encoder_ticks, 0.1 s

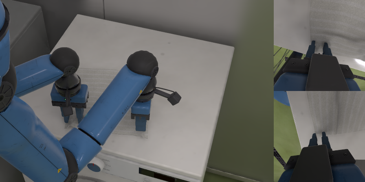R joints 20 9 102 0 -111 -123, 459 -351 891, 0 0 -100, 97 22 0, 20. L joints -46 26 72 0 -98 58, 437 -151 864, 0 0 -100, 22 -98 0, 30. Torso joints 726. Camera -246 -562 1820, 65 21 -73, 31 -95 1
2271,2149,3204,2047,790,654,20,1528,2344,2865,2048,934,2713,30,726

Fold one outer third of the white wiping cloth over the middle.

2271,2150,3204,2047,789,654,20,1531,2338,2871,2048,935,2711,35,726
